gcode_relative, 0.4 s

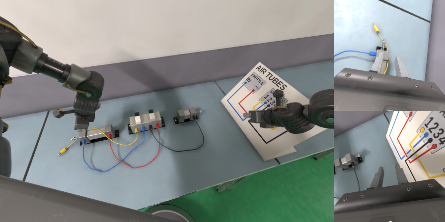R 592 -276 177, 64 17 -75, 26 -97 0, 32. L 413 493 122, -5 54 -84, 90 39 19, 32. Base. Head 12 50. Camera 126 15 672, 64 13 -76, 20 -98 0

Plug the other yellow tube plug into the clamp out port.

T2 G91 G1 X-53.8 Y55.3 Z-14.5 A-6.2 B4.5 C26.0 S32.4
